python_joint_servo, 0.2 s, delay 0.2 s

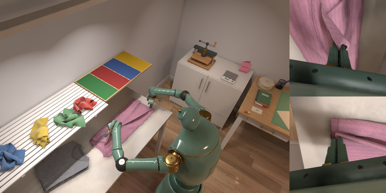R joints 92 39 -80 73 116 -109 -133, 618 -280 828, 0 0 -100, -37 93 1, 2. L joints 94 43 -76 89 97 -90 143, 660 230 895, 40 -10 -91, 86 -31 41, 3. Torso joints 214. Base. Camera -63 903 2302, 39 -60 -70, -79 -60 8
right.servo_j([1.603, 0.681, -1.390, 1.281, 2.021, -1.909, -2.316])
right.gripper.move(0.002)
left.servo_j([1.639, 0.744, -1.330, 1.546, 1.689, -1.574, 2.489])
left.gripper.move(0.003)
torso.move(0.214)
base.move(0.000, 0.000, 0.000)

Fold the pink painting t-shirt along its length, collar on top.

right.servo_j([1.581, 0.654, -1.361, 1.232, 1.991, -1.913, -2.500])
right.gripper.move(0.000)
left.servo_j([1.544, 0.709, -1.287, 1.431, 1.536, -1.364, 2.457])
left.gripper.move(0.002)
